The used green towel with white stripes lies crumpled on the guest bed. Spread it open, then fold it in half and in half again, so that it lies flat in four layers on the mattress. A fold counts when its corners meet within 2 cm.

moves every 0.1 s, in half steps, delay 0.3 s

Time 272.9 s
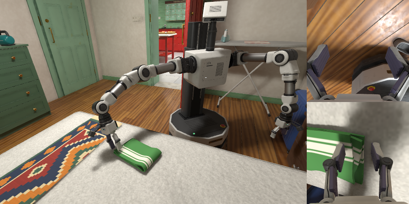C527 R447642405527593474422537550047e480567477 L708679466500600500406500466096e698553495

hold
R500506497498514504505
R498516491495528506507
R500522490494536505500
R500520493497534502496
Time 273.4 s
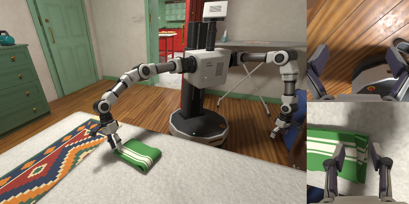C527 R448642404525594476421535551047e480565476 L708679465500600500406500466096e698553495

R502512499498522501500
R504504502500510500494
R504502505496498495500
R502500506494492495494
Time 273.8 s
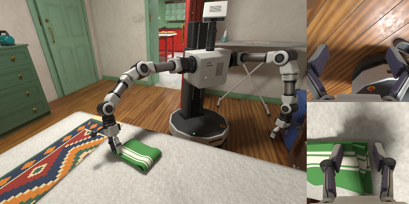C527 R448646402517593469432534565050e478563479 L708679466500600500406500466096e698553495

R502500509492486493500
R502500509491484492495
R500500510492482493500
R499498508492484493495
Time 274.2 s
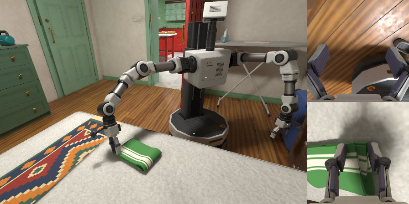C527 R448646402518593467434536566039e477563480 L708680466500600500406500466096e698553495

R497498510494484495500
R499496508494484495500
R500496507496488498500
hold
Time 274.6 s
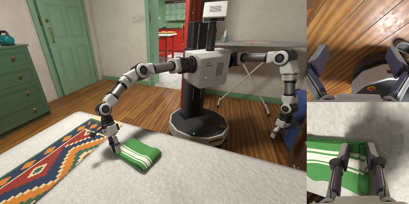C527 R447646403526590465429542557029e477566480 L708680466500600500406500466096e698553495

R502496503500498500500
hold
hold
hold
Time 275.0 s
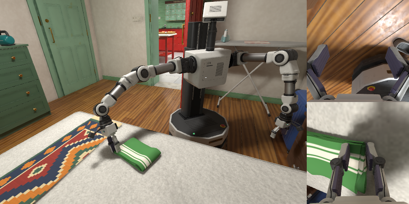C527 R447646404530589465426545551029e478568478 L708679465500600500406500466096e698553495

R501492504501500502503
R498486507502500503508
R494474509504500505500
R493460510506500508505
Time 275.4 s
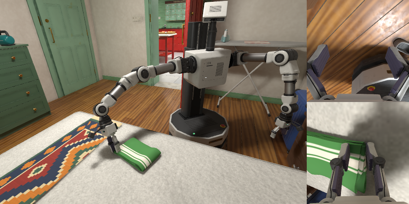C527 R447646404531589465426545551029e478569478 L708679465500600500406500466096e698553495

R492440516508502514500
R494426519509502518500
R499418523510502520503
R503418525513502520500
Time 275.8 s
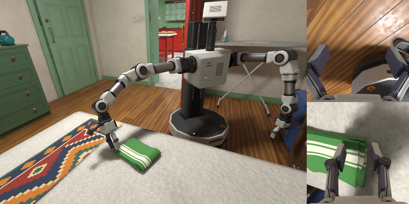C527 R445641405527591468425540552042e477566480 L708679466500600500406500466096e698553495

R504432522510502520500
R503460515507502512500
hold
hold
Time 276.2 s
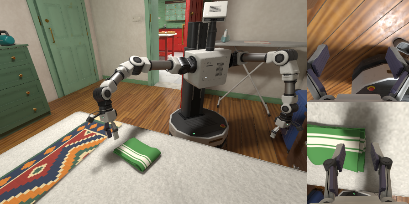C527 R444626408514596474421526555045e470558492 L708679466500600500406500466096e698553495

hold
hold
hold
R502496506
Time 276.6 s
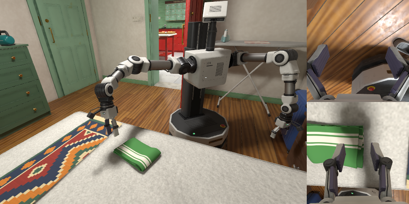C527 R444623409510597476421522557045e468558495 L708679465500600500406500466096e698553495

hold
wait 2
R517514517505492494503
R532530526512482486504
R541540535517476483500
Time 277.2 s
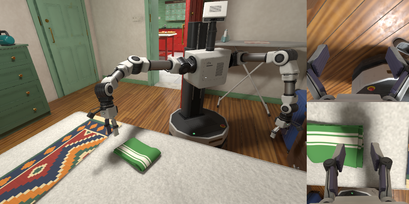C527 R444623409510597476421522556045e468558495 L708679466500600500406500466096e698553495

R541536532517476485500
R541532535515478487500
R539530536512482489503
R537528537510484490500
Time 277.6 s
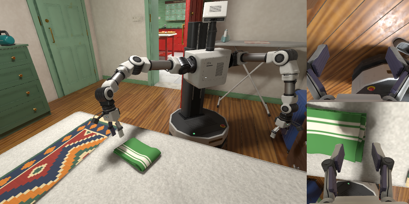C527 R450629413520597486416525549049e470558492 L708680465500600500406500466096e698553495

R537526537508486491500
R537526537510486493500
R535522534507488492500
R523514525505492494500
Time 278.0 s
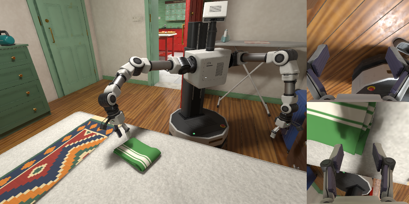C527 R457636420528596496413527541052e470559491 L708679466500600500406500466096e698553495

R511504514503496498503
R503498508502498499503
hold
hold
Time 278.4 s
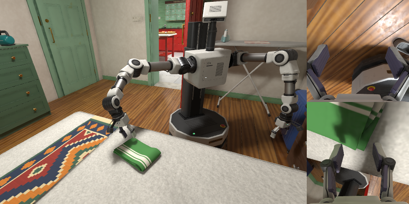C527 R462640424532595503411529536052e468563494 L708679466500600500406500466096e698553495

hold
hold
R499508508498502497493
R496520511496502491492
R496528511496502491500
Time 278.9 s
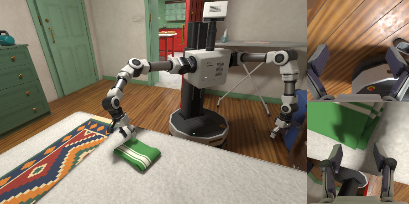C527 R462640425533594503411530535055e468562493 L708679466500600500406500466096e698553495

R496526505497500492497
R501514502498500494500
R501504502498500497495
R500502503496498495500
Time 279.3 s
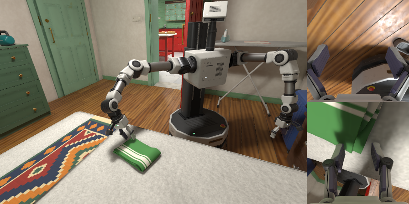C527 R462645426537593501413535536045e468564493 L708679466500600500406500466096e698553495

R498500504497496492496
R496500505497494492500
R498498504497494492496
R496498505497494492500
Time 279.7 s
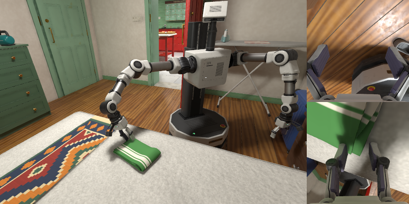C527 R461646426541591500414538534037e470563490 L708679466500600500406500466096e698553495

R496498505498494494500
hold
R501496504499498498500
hold
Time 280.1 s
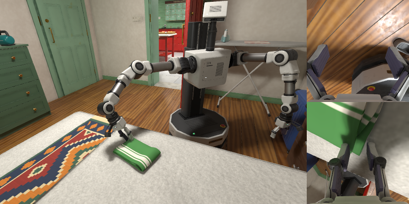C527 R460646426546589500415543530031e472564487 L708680466500600500406500466096e698553495

hold
hold
R502498503501500504500
R502500503501498504496
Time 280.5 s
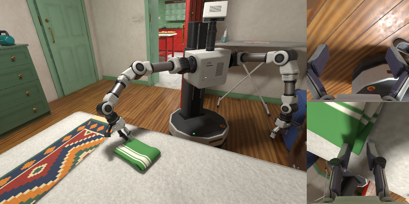C527 R460646426547588501415545529031e472564486 L708679465500600500406500466096e698553495

R501500504501496502500
R498498504500494497495
R498498504498496494500
R498496504498496494500
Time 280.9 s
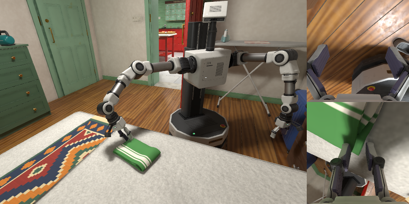C527 R460646426545589501414543528027e472564487 L708679466500600500406500466096e698553495

hold
R501498504499498498500
hold
hold
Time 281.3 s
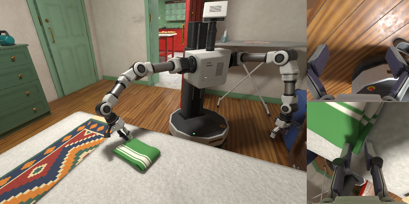C527 R459646426548588502415546526023e474565484 L708679466500600500406500466096e698553495

hold
R501492504501500502505
R500486507502500503512
R500472510504498509500
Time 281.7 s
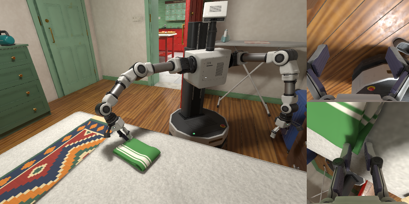C527 R459646426549587502415547525023e474565483 L708679466500600500406500466096e698553495

R502456509506498515506
R507436500509496518500
R516424491511496519506
R523416483513496518500
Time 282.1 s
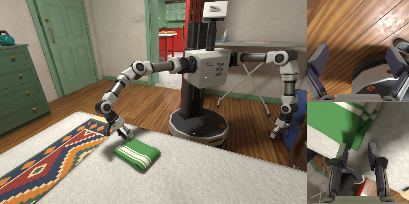C527 R459643427545589504413543525039e473564486 L708680465500600500406500466096e698553495

R525416484513496518506
R524416485513494518500
R523416483512494516506
R521418482512496516500
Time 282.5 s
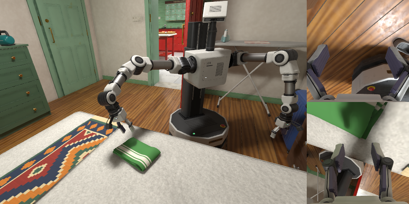C527 R461629424533594511408530526051e472557488 L708680466500600500406500466096e698553495

R521424485511496514500
R516448491507498510500
hold
hold
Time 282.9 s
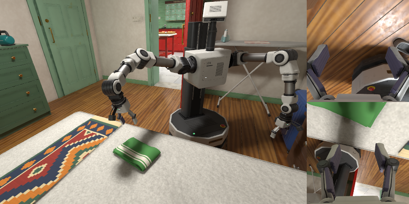C527 R465613420522596520405516525060e479546483 L708680465500600500406500466096e698553495

R501500504500500500500
hold
hold
hold
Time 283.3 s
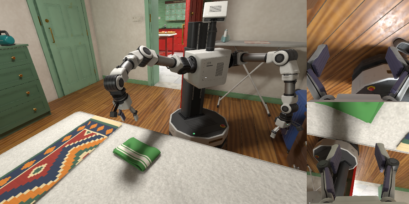C527 R467609419519596522404513525060e482543481 L708679465500600500406500466096e698553495

hold
hold
hold
hold
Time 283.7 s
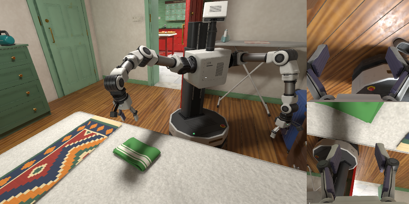C527 R467609419519596522404513525060e482543481 L708679466500600500406500466096e698553495

hold
hold
hold
hold
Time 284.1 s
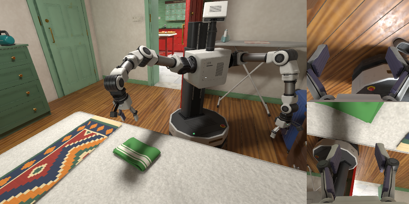C527 R467609419519596522404513525060e482543481 L708679466500600500406500466096e698553495

done
